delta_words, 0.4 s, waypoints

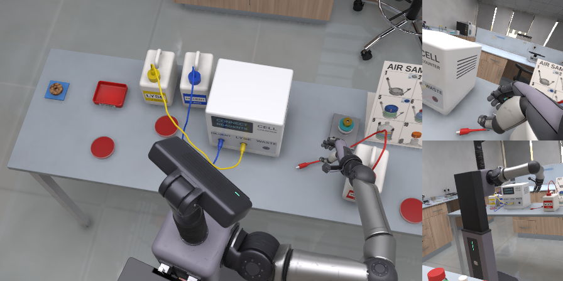R 257 1509 651, -51 83 23, 29 -8 95, 30, tips 12 18 104, 18 61 105, 3 61 106, -10 61 102. Base. Camera 2538, -5 91 42, 100 6 0

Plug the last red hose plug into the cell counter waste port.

R left 26 down 69 away 28 tipnear 2 ccw 22 tipright 19 close 1t500500500i500501500m500500500r500500500 B500500500
